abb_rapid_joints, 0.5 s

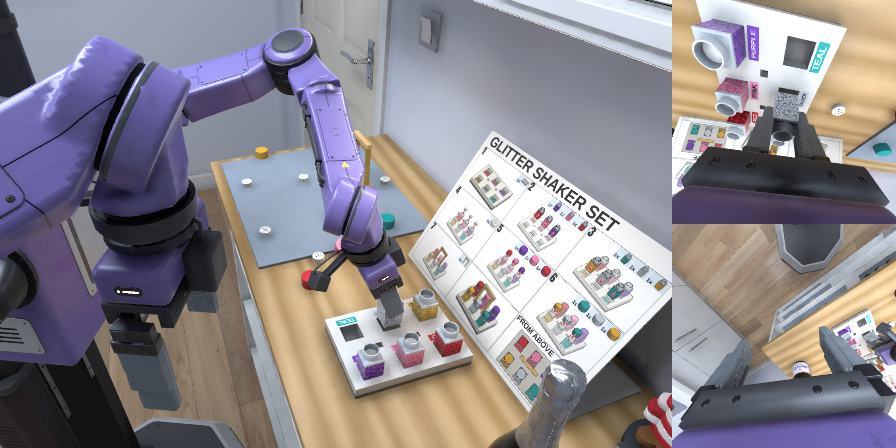R joints 169 65 48 124 -3 -128 98, 334 -261 323, 0 0 -100, 0 100 0, 94. L joints 109 20 65 99 -70 -87 129, 528 53 81, 31 14 -94, -41 91 -1, 31. Torso joints 730. Base. Camera 490 -527 654, -7 81 -59, 100 9 1
T_ROB_R: MoveAbsJ [168.8,65.2,48.3,123.9,-3.0,-128.4,97.6], vmax, fine, tool0;
T_ROB_R: g_MoveTo 94.0;
T_ROB_L: MoveAbsJ [108.7,19.7,65.1,98.9,-69.9,-87.1,128.9], vmax, fine, tool0;
T_ROB_L: g_MoveTo 31.3;
Set_torso [729.7];
Set_base [0.0,0.0,0.0];

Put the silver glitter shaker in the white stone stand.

T_ROB_R: MoveAbsJ [168.8,65.1,48.4,123.8,-3.0,-128.3,97.6], vmax, fine, tool0;
T_ROB_L: MoveAbsJ [109.2,19.3,63.3,101.2,-74.3,-86.0,131.9], vmax, fine, tool0;
T_ROB_L: g_MoveTo 0.2;
